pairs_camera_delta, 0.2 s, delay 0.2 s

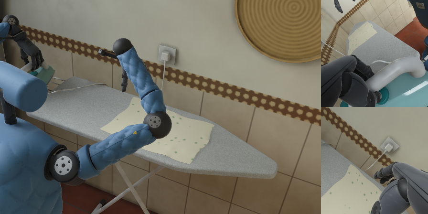R -116 -99 1551, -7 83 56, 42 -48 77, 96, tips 17 -13 122, 29 106 124, 6 107 125, -18 107 121. L -614 -188 1856, -7 83 56, -90 -29 31, 5, tips 16 -37 122, 25 -60 124, 6 -57 123, -14 -60 120. Camera 1930, 7 -82 -56

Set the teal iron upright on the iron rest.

R: position x=+0 y=+0 z=-1 rotation rx=+0.1 ry=+0.0 rz=+0.0 | L: position x=-1 y=+5 z=+3 rotation rx=+0.0 ry=+0.2 rz=+0.0 grip=-5 thumb thumb_x=+3 thumb_y=-27 thumb_z=-12 index index_x=-2 index_y=+23 index_z=-10 middle middle_x=+0 middle_y=+5 middle_z=-2 ring ring_x=+0 ring_y=+5 ring_z=-2
